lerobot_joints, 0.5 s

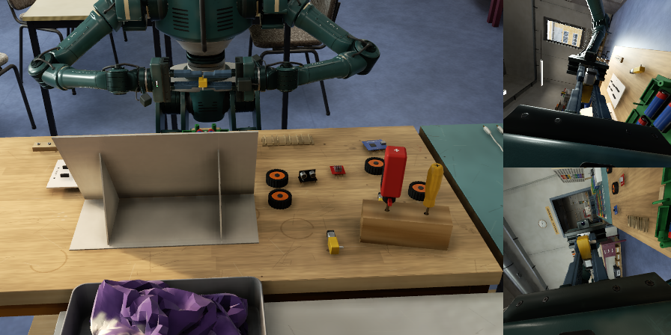R joints 36 51 -50 121 -45 36 -162, 365 -16 212, 0 100 0, 0 0 -100, 18. L joints 46 53 -61 119 -33 32 -171, 373 12 212, 0 -100 0, 0 0 -100, 18. Torso joints 405. Base. Camera 1807 39 844, -84 5 -54, 6 100 0
{"right_j1.pos": 36.3, "right_j2.pos": 50.7, "right_j3.pos": -50.1, "right_j4.pos": 120.7, "right_j5.pos": -44.6, "right_j6.pos": 35.7, "right_j7.pos": -162.1, "right_grip.pos": 16, "left_j1.pos": 45.8, "left_j2.pos": 52.8, "left_j3.pos": -61.1, "left_j4.pos": 118.8, "left_j5.pos": -33.4, "left_j6.pos": 32.3, "left_j7.pos": -171.2, "left_grip.pos": 16, "t1.pos": 405.4, "forward.pos": 0.0, "left.pos": 0.0, "turn_left.pos": 0.0}

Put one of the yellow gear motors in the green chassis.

{"right_j1.pos": 36.1, "right_j2.pos": 50.6, "right_j3.pos": -50.0, "right_j4.pos": 120.7, "right_j5.pos": -44.4, "right_j6.pos": 35.7, "right_j7.pos": -162.3, "right_grip.pos": 11, "left_j1.pos": 45.6, "left_j2.pos": 52.8, "left_j3.pos": -61.1, "left_j4.pos": 118.7, "left_j5.pos": -33.4, "left_j6.pos": 32.3, "left_j7.pos": -171.4, "left_grip.pos": 27, "t1.pos": 405.4, "forward.pos": 0.0, "left.pos": 0.0, "turn_left.pos": 0.0}
